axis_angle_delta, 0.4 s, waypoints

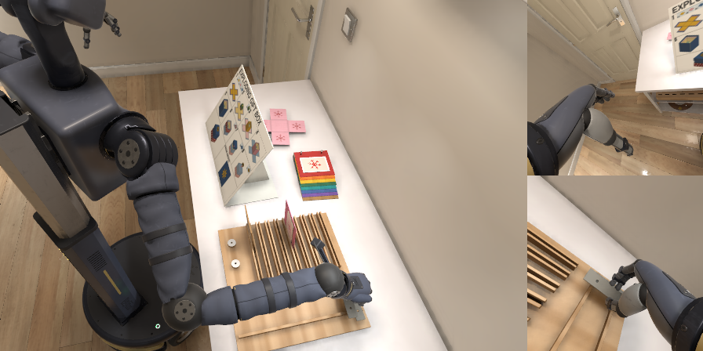R 285 -711 65, 1 0 -100, 84 -55 1, 22, tips 16 28 124, 23 66 125, 6 65 125, -10 41 57, -21 41 51. L 317 374 342, 0 0 -100, -100 0 0, 96, tips 15 12 123, 21 -106 124, 4 -106 125, -13 -107 122, -28 -104 102. Base. Camera -168 -729 1002, 50 38 -78, 66 -75 6

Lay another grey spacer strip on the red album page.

right position: 4.5 -1.2 2.6; rotation: 0.00 0.00 1.00 12.0; gripper: 0.8; thumb: -0.1 0.8 -0.2; index: 0.0 -0.3 -0.1; middle: 0.1 -0.5 -0.2; ring: 0.0 0.2 -0.1; little: 0.0 0.0 0.0
left position: 0.0 0.0 0.0
base: 0.0 0.0 0.0
